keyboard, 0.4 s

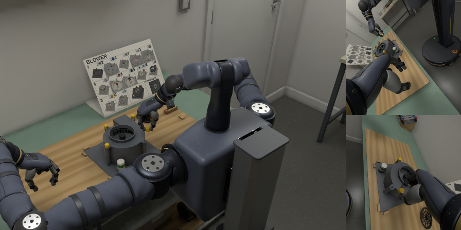R -85 885 1185, 0 100 0, -100 0 -6, 5, tips 15 33 124, 16 60 125, 7 45 62, -10 43 56, -22 42 51. L -402 865 841, 0 100 0, -81 0 -59, 40, tips 15 -19 124, 24 -74 125, 6 -75 125, -10 -41 66, -22 -39 60. Base. Camera 1050, 1 57 82, 100 -2 0

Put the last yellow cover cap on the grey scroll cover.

R> a7 f21 s19 e1 x5
